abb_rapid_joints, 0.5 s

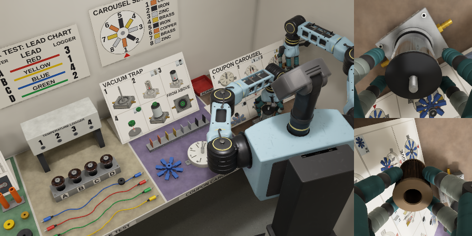R joints 106 34 -106 61 105 -90 -156, 595 -260 217, 0 1 -100, -100 -3 0, 21, tips 18 -19 130, 19 18 130, -19 19 130, -19 -20 130. L joints 83 -13 -91 56 -96 86 140, 466 -129 94, 0 0 -100, 33 94 0, 62, tips 19 39 131, 19 -39 131, -19 -39 131, -19 39 131. Torso joints 704. Base. Camera -628 509 1315, 69 -13 -71, -24 -97 -5
T_ROB_R: MoveAbsJ [105.9,33.9,-106.0,61.4,105.0,-90.0,-155.9], vmax, fine, tool0;
T_ROB_R: g_MoveTo 20.6;
T_ROB_R: Set_thumb [18.4,-18.7,130.2];
T_ROB_R: Set_index [18.6,18.1,130.3];
T_ROB_R: Set_middle [-18.6,18.8,130.5];
T_ROB_R: Set_ring [-18.6,-19.5,130.4];
T_ROB_L: MoveAbsJ [82.7,-13.1,-91.4,56.0,-96.2,85.9,140.1], vmax, fine, tool0;
T_ROB_L: g_MoveTo 61.9;
T_ROB_L: Set_thumb [19.1,39.1,130.7];
T_ROB_L: Set_index [18.6,-39.0,131.0];
T_ROB_L: Set_middle [-18.6,-38.9,131.0];
T_ROB_L: Set_ring [-18.6,39.0,130.7];
Set_torso [704.1];
Set_base [0.0,0.0,0.0];

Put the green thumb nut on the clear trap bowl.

T_ROB_R: g_MoveTo 5.5;
T_ROB_R: Set_thumb [18.3,-12.0,128.1];
T_ROB_R: Set_index [20.6,7.1,127.3];
T_ROB_R: Set_middle [-16.6,6.8,126.5];
T_ROB_R: Set_ring [-16.6,-7.6,126.4];
T_ROB_L: MoveAbsJ [88.3,-6.7,-87.2,68.5,-93.0,91.8,145.7], vmax, fine, tool0;
T_ROB_L: g_MoveTo 62.2;
T_ROB_L: Set_thumb [18.2,39.1,130.7];
T_ROB_L: Set_index [18.6,-40.1,131.0];
T_ROB_L: Set_middle [-18.6,-40.1,130.9];
T_ROB_L: Set_ring [-18.6,39.0,130.6];
